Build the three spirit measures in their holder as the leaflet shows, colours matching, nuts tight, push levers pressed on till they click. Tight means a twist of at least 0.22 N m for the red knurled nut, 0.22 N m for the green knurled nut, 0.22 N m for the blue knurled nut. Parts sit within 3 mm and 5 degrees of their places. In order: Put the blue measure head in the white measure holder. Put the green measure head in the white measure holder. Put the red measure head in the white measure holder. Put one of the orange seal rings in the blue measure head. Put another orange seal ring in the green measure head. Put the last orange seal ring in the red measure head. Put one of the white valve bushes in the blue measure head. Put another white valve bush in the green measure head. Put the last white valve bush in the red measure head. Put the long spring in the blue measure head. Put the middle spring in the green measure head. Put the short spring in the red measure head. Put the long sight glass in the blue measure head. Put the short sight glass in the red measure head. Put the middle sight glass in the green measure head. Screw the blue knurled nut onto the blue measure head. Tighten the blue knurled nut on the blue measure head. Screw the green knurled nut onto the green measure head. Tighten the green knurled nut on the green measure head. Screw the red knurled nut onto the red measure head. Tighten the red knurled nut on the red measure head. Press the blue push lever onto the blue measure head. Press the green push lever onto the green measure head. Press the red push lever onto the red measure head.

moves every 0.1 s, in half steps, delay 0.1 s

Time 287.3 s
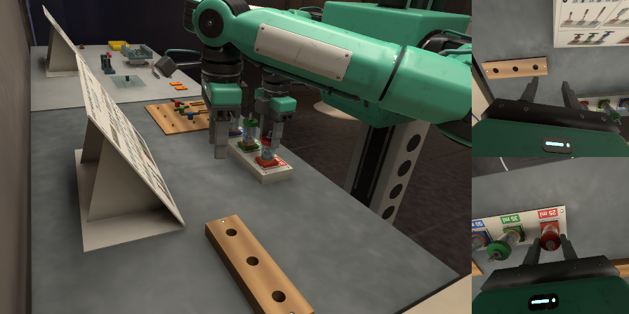C529 R526593441500600500540500408041e475527518 L494571384500600500478500597049e580529350

R501498502501618502500
R501498502498614501500
R501500502498594501500
R501500502500568500514
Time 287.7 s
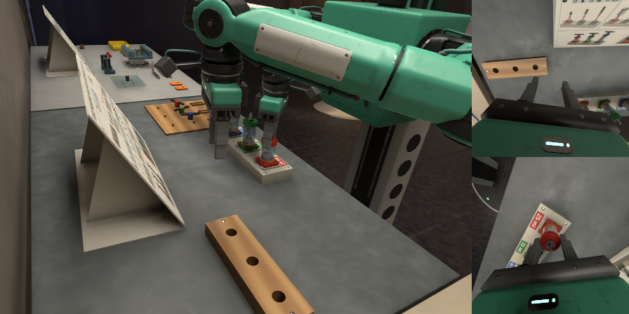C529 R526593441500600500459500409041e475525517 L494571384500600500478500597049e580529350

R500500500500538500509
hold
hold
R502498503500494500500
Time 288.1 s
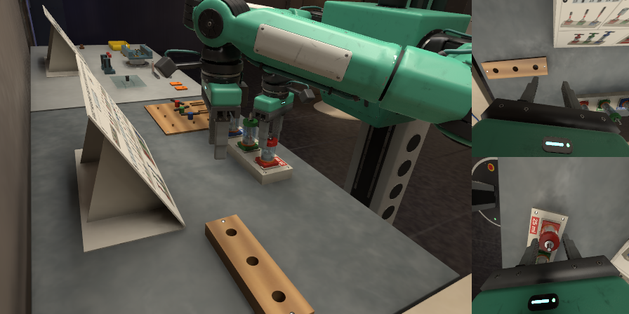C529 R526593440500600500438500421050e475525517 L494571384500600500478500597049e580529350

R502498503500464500500
R501498502500428500500
R499498503500402500500e499500503
R500498504500388500500
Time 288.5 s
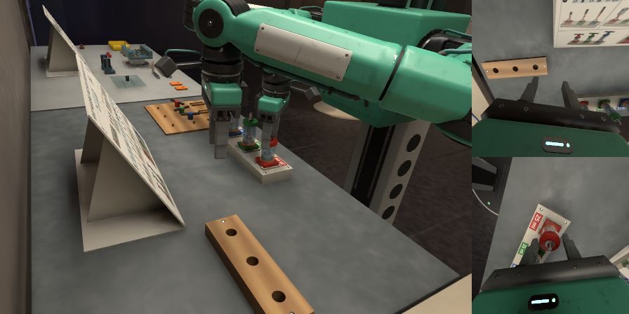C529 R526593440500600500469500405050e475525517 L494571384500600500478500597049e580529350

R502498503500382500500
R503498501500384500500
R501498502500382500500
R501498502500380500500
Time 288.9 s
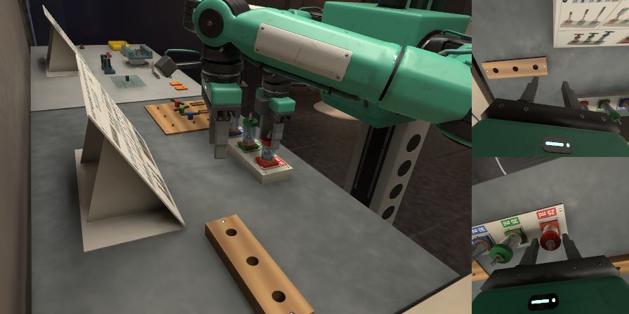C529 R526593441500600500552501414050e475526517 L494571384500600500478500597049e580530350

R501498502499382498500
R502498503499384498500e499504503
R502498503498382501500
R501498502498382501500
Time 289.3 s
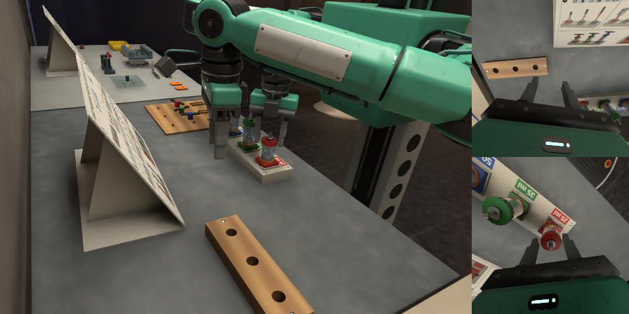C529 R526593441500600500599500484050e475528517 L494571384500600500478500597049e580530350

R501500502500382500500
R499500503500382500500
R501498502500380500500
R504498502500382500500e500498500
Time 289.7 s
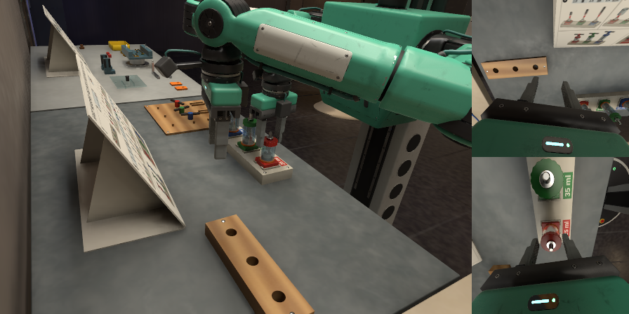C529 R525593441500600500575500566050e475529518 L494571384500600500478500597049e580530350

R504498502500384500500
R501498502500382500500
R499498503500382500500
R501498502500380500500
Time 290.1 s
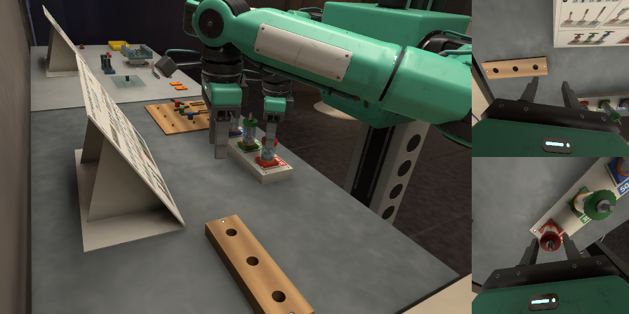C529 R526593441500600500499500600050e475529518 L494571384500600500478500597049e580530350

R501500502500382500500
R501500502500384500500e500500500
R501498502500384500500
R501498502500380500500
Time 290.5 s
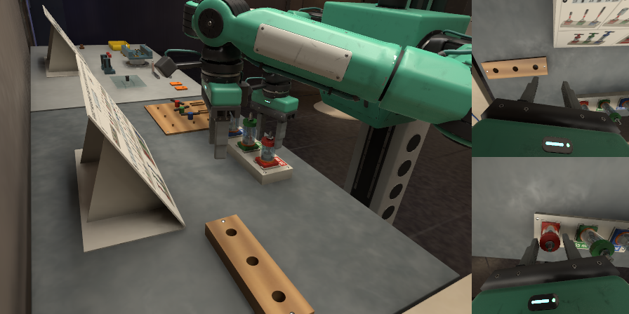C529 R526593441500600500423500564050e474530518 L494571384500600500478500597049e580530350

R501498502500380500500
R501498502498386501500
R502498503498406501500
R502500503500432500500
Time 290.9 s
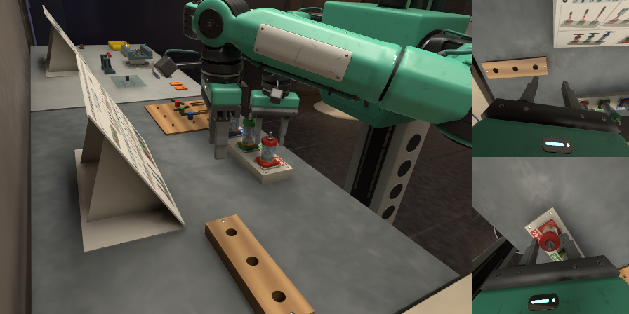C529 R526593440500600500401500484050e474531518 L494571384500600500478500597049e580530350

R501498502501464502500
R501498502501488502460
R501498502500498500460
R499500503500500500460
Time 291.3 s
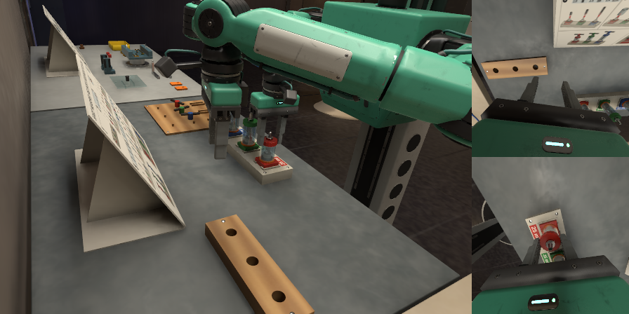C529 R526593441500600500408500462041e474531517 L494571384500600500478500597049e580529350

hold
hold
hold
R501500502500538500500
R501500502500576500500e500496500
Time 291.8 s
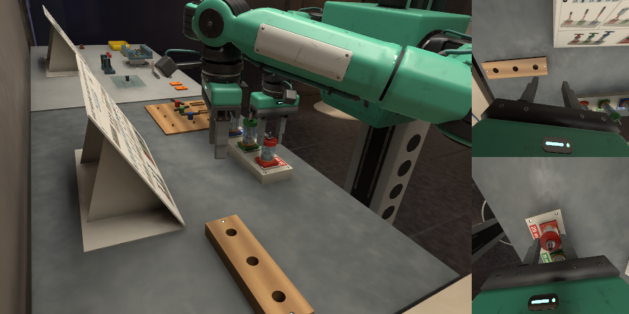C529 R526593441500600500407500464041e474531518 L494571384500600500478500597049e580530350

R502500503500600500500
R502500503498612501500
R501500502498618501500
R501500502499620498500
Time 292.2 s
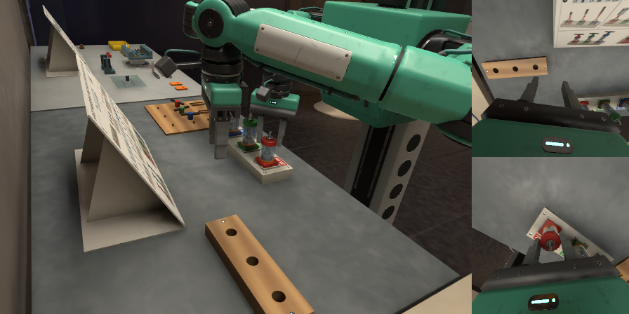C529 R526593441499600500407499537041e475530517 L494571384500600500478500597049e580529350

R501500502499620498500e499498503
R501500502497618499500
R501500502498618501500
R501500502500618500500
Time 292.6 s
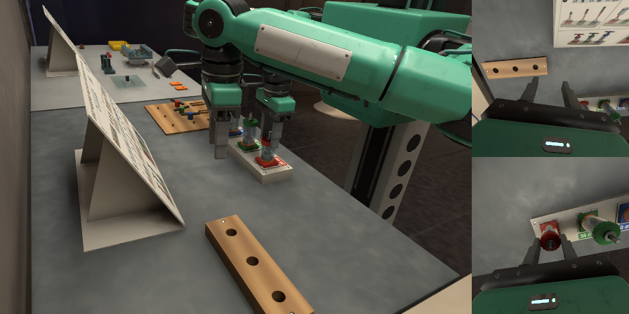C529 R526593441500600500469500595041e475530518 L494571384500600500478500597049e580530350

R500500500500618500500
R501500502498618501500e499494503
R501500502498620501500
R501500502498620501500
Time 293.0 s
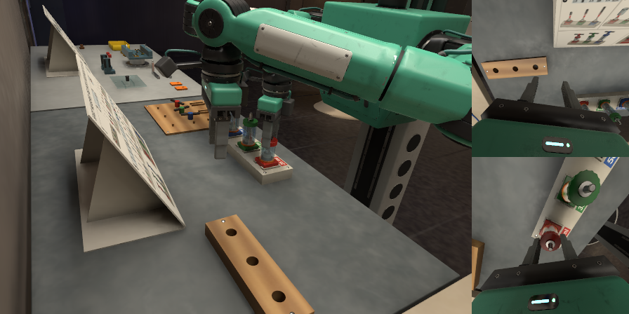C529 R526593441500600500553499585041e475529517 L494571384500600500478500597049e580530350

R500500500498618501500
R500500500498616501500
R500498500498618501500
R501498502499620503500e500490500
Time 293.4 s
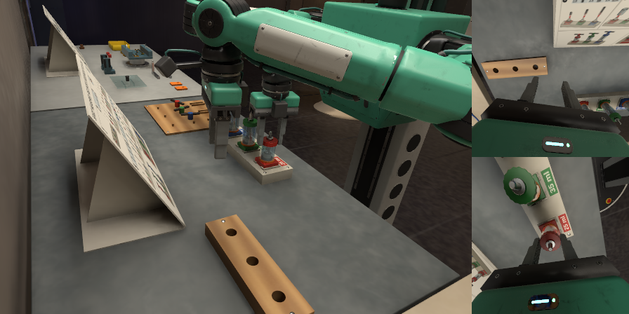C529 R526593441501600500599499515041e475529517 L494571384500600500478500597049e580530350

R501500502499618503500
R501500502501618502500
R501500502500618500500
R501500502500618500500
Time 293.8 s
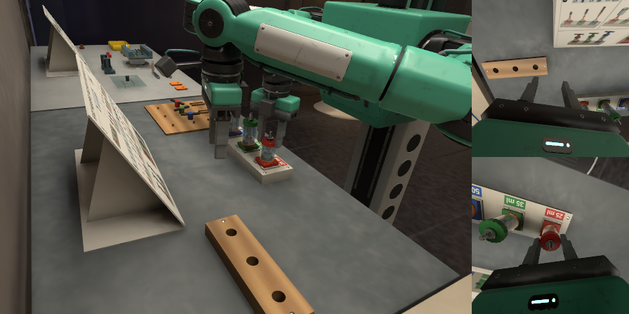C529 R526593441500600500575500434041e475527517 L494571384500600500478500597049e580529350

R499500503500618500500e502490499
R499500503500618500500
R501500502500618500500
R499500503501614502500
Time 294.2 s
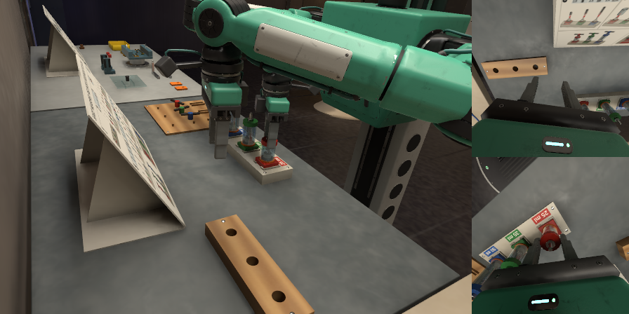C529 R526593441500600500498500400041e475526517 L494571384500600500478500597049e580529350

R499500503500594500500
R499500503500568500514
R499500503500536500509
R499500503500512500500
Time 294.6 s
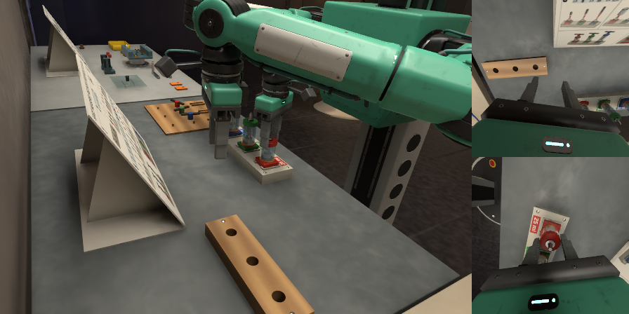C529 R526593441500600500440500420053e475525517 L494571384500600500478500597049e580529350

R502498503500502500500
R502498503500494500500
R501498502500466500500
R501498502500434500500
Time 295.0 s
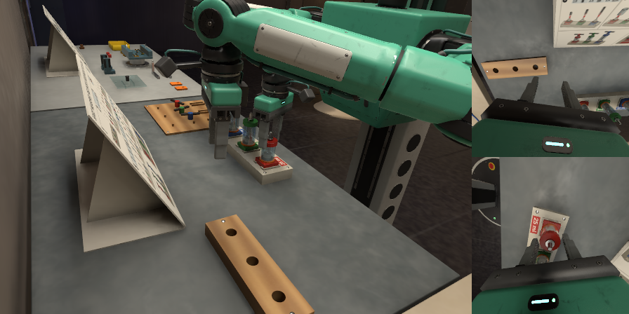C529 R526593441500600500442500418050e475525518 L494571384500600500478500597049e580529350

R501498502500408500500
R503498501498394501500
R503498501498390501500e500502500
R501500502500390500500
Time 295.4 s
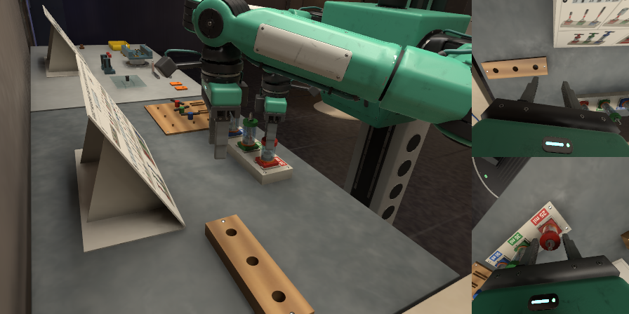C529 R526593441500600500507500400050e475526518 L494571384500600500478500597049e580529350

R499498503500390500500
R499498503500390500500
R501498502498390501500
R503498501498388501500
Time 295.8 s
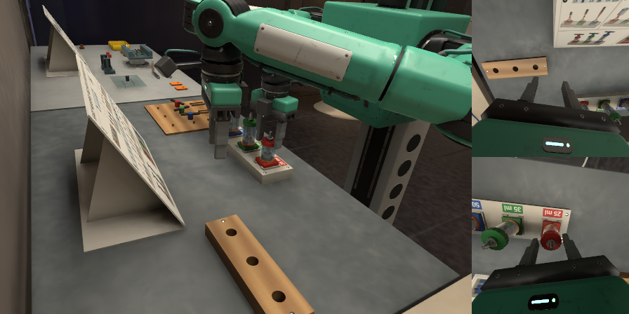C529 R525593441500600500578500437050e475527518 L494571384500600500478500597049e580529350

R501498502500390500500
R501500502500390500500e500500500
R502500503500390500500
R502498503500390500500
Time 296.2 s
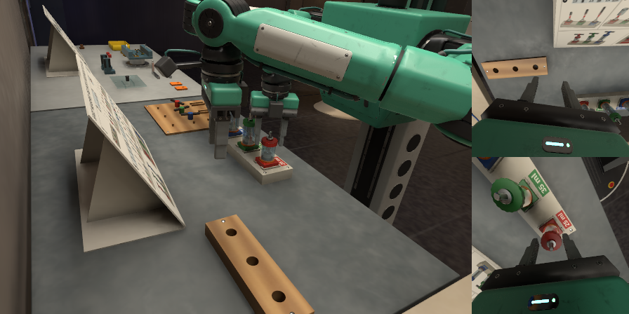C529 R525593441500600500599500513050e475528518 L494571384500600500478500597049e580529350

R501498502500390500500
R501498502500388500500
R501498502500388500500
R501498502500390500500
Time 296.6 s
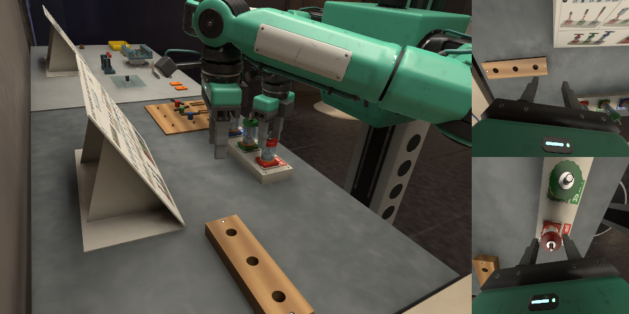C529 R526593441500600500558500581050e475529518 L494571384500600500478500597049e580529350

R501498502500388500500e500502500
R502498503500394500500
R502498503500412500500
R501500502500436500500
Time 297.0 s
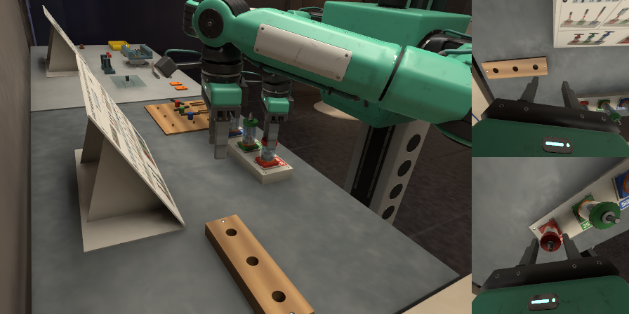C529 R526593441500600500484500599050e475530517 L494571384500600500478500597049e580529350

R501500502500464500500
R501498502500488500460
R501498502500498500460
R501498502498500501460
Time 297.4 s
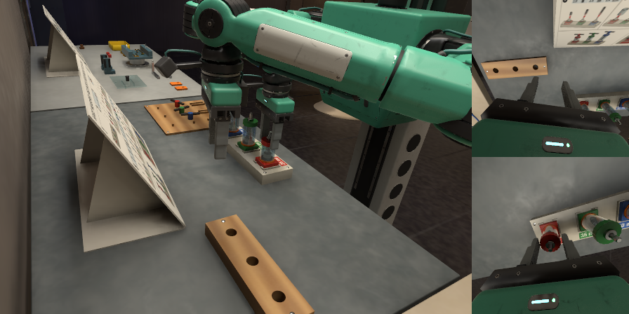C529 R526593441500600500462500593042e475530517 L494571384500600500478500597049e580529350

R501498502498502501490
R501498502500502500490
R501498502500500500490
hold
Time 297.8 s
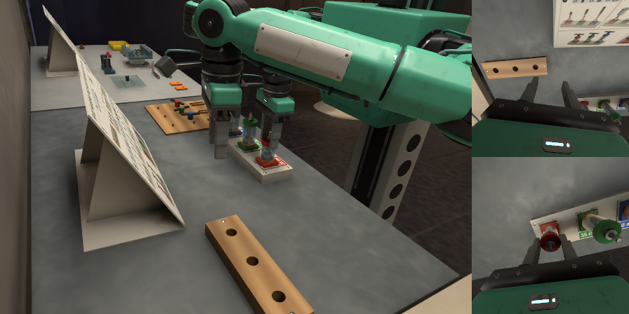C529 R526593441500600500462500593041e475530517 L494571384500600500478500597049e580529350

hold
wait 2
R501498502500542500500
R501498502500584500500
R501498502500602500500e500494500
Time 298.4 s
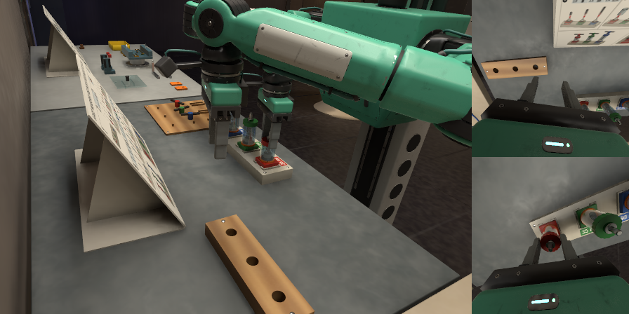C529 R526593441500600500482499598041e475530517 L494571384500600500478500597049e580529350

R501498502498602501500
R501498502498602501500
R501498502498604501500
R501498502498604501500
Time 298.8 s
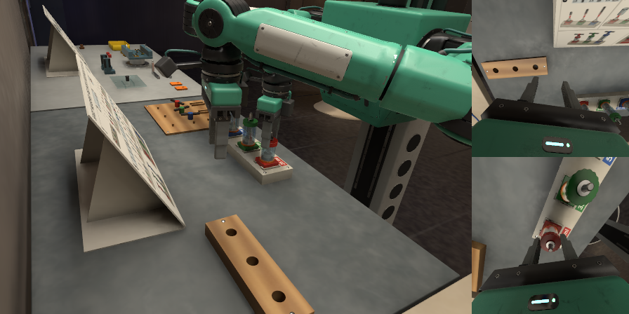C529 R526593441500600500554500584041e475529517 L494571384500600500478500597049e580529350

R501498502498604501500e499496503
R501498502498604501500
R501498502498600501500
R498498501498592501500
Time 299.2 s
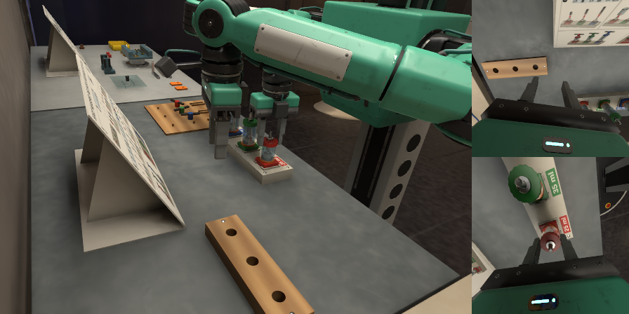C529 R526593441500600500597500523041e475529517 L494571384500600500478500597049e580529350

R498498501500580500500
R498498501500568500500e502490499
R499498503499556503500
R499498503499546503500
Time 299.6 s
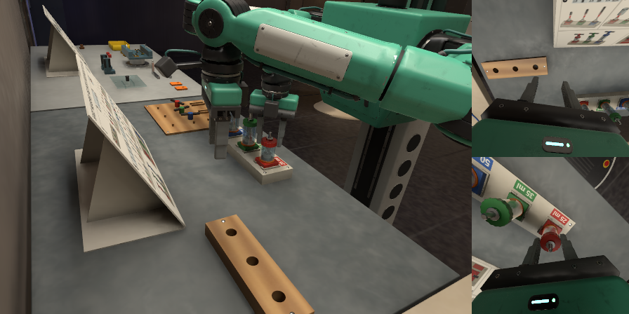C529 R526593441501600500595499468041e475528518 L494571384500600500478500597049e580529350

R498498501499538503500
R500498500499534503500
R501500502501530502500
R499500503500526500500
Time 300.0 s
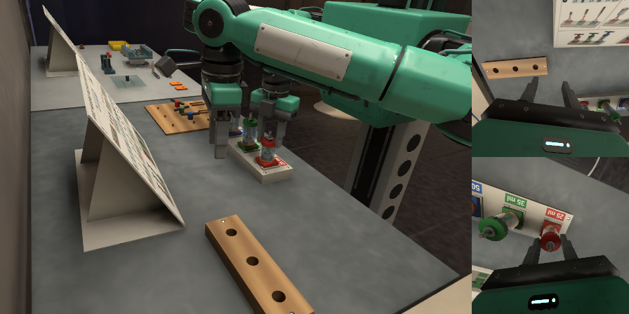C529 R526593441500600500582500443041e475527518 L494571384500600500478500597049e580529350

R499500503500522500500
R499500503501522502500
R499500503501520502500
R499500503501516502500
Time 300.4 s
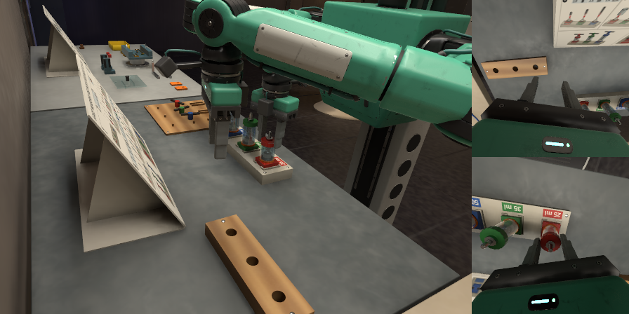C529 R526593441501600500572500430041e475527518 L494571384500600500478500597049e580530350

R499500503501512502500
R499500503501510502500
R499500503500508500500
R499500503498508501500
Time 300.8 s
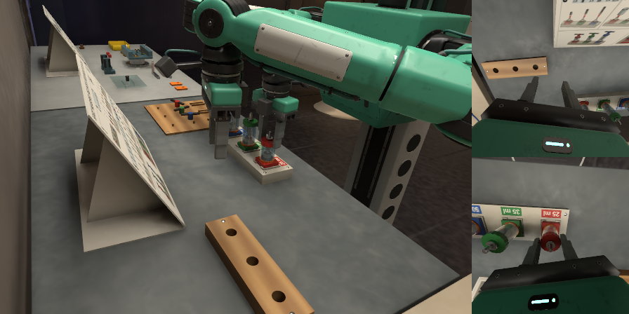C529 R526593441500600500566500425041e475527517 L494571384500600500478500597049e580530350

R499498503498508501500
R499498503501508502500
R499498503501508502500
R499498503501508502500
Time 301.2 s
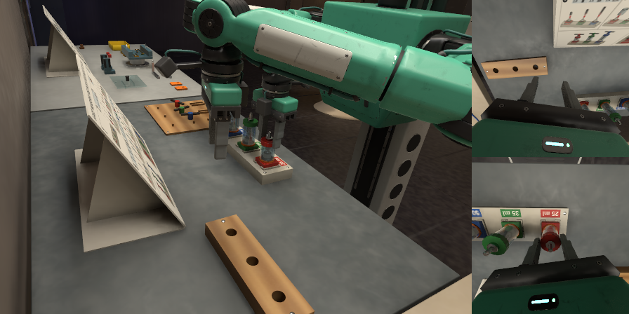C529 R526593441500600500562500422041e475527518 L494571384500600500478500597049e580530350

R499498503500510500500
R499498503500510500500
R499498503500508500500
R499498503500508500500
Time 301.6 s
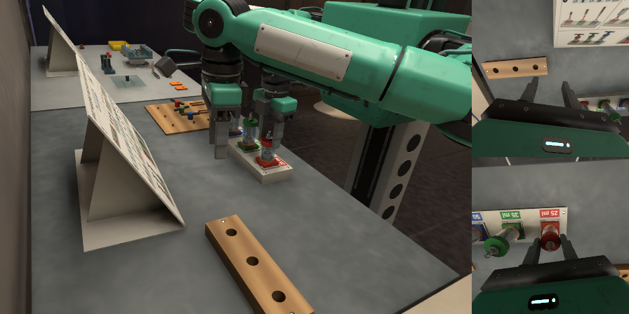C529 R526593441500600500558499419041e475527518 L494571384500600500478500597049e580529350

R501500502500508500500
R501500502501508502500
R501500502501508502500
R501500502500510500500
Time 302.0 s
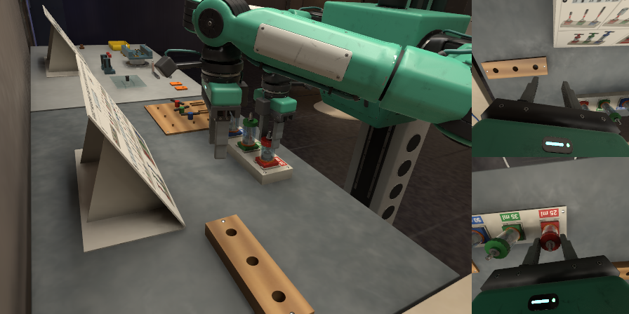C529 R526593441500600500554500416041e475527517 L494571384500600500478500597049e580529350

R500498504500510500500
R502498503500514500500
R501498502500518500500
R501500502500522500500
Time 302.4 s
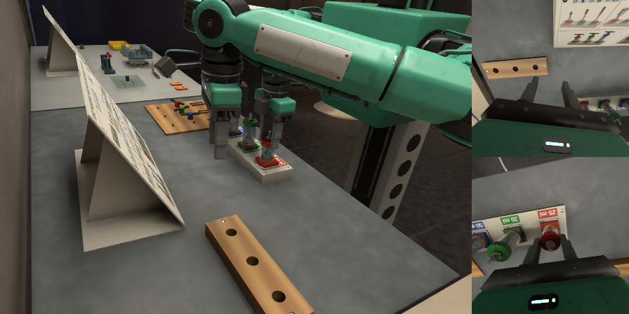C529 R526593441500600500546500411040e475527517 L494571384500600500478500597049e580530350

R501500502498522501500
R501498502500498500500
hold
hold
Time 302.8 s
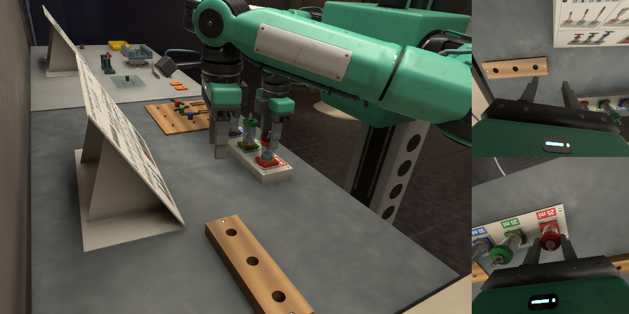C529 R526593441500600500542500409040e475527517 L494571384500600500478500597049e580529350

hold
hold
R501498502500500500514
R501498502500500500512
hold
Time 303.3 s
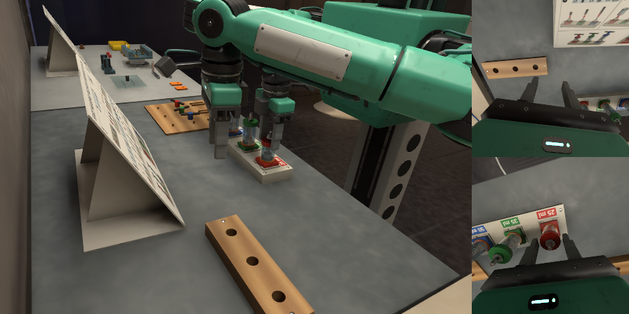C529 R526593441500600500542500409054e475527517 L494571384500600500478500597049e580529350

hold
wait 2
R502482503
R502460503
R500430504
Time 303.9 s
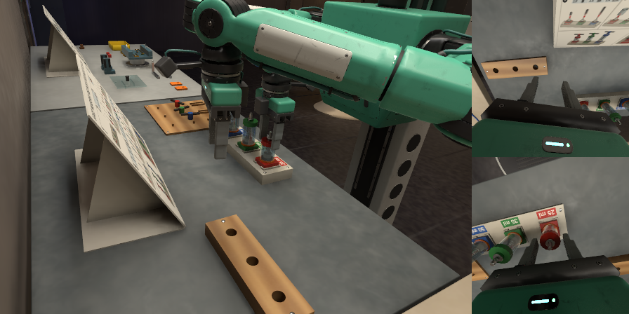C529 R526592441500600500542500409052e475526517 L494571384500600500478500597049e580530350

R497410511
R488412526
R473430544500498500486
R452464568
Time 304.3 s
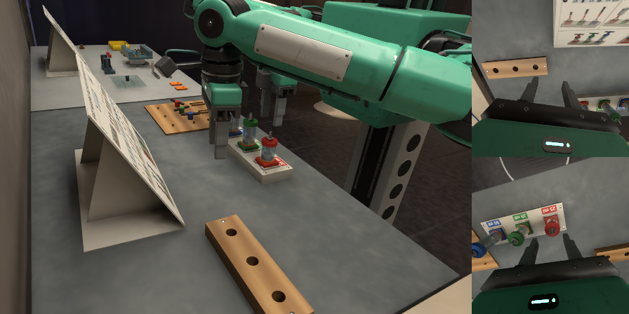C529 R525576443500600500542500409052e475517521 L494571384500600500478500597049e580529350

R436494589500496500500
R429510600500494500500
R429514600500494500500
R430514602500494500500e505518630
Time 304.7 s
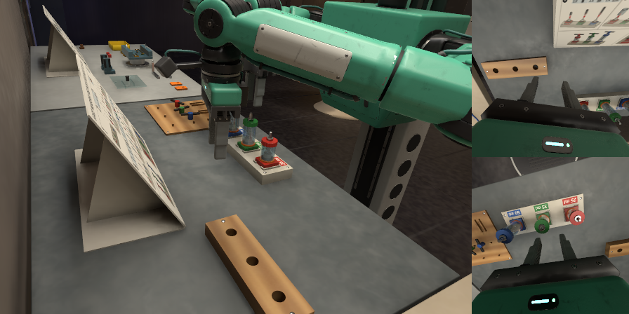C529 R512572459500600500545500411038e472518543 L494571384500600500478500597049e580530350

R432512601500494500500
R431512604501492502500
R433516603501492502500
R431516599501494502500
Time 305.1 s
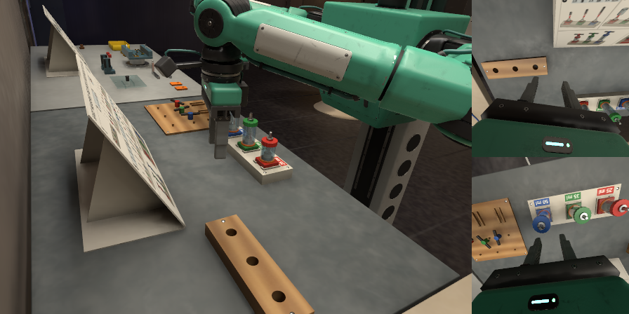C529 R497575481500600499550499413038e474523572 L494571384500600500478500597049e580530350

R430514597502494499500
R433518595502494499500e545516596
R437526593501494502500
R438544588501494502500
